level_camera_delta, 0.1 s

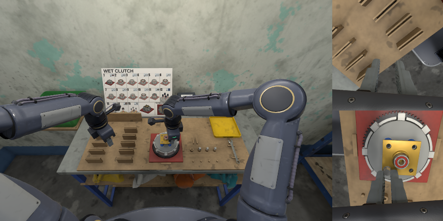R 26 610 394, 0 100 0, -14 0 99, 9. L -252 559 355, 0 100 0, 71 0 -70, 24. Base. Camera 723, 0 72 70, 100 0 0

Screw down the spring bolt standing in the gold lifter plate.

R499500497500560500491 L500500500500500500500 B500500500
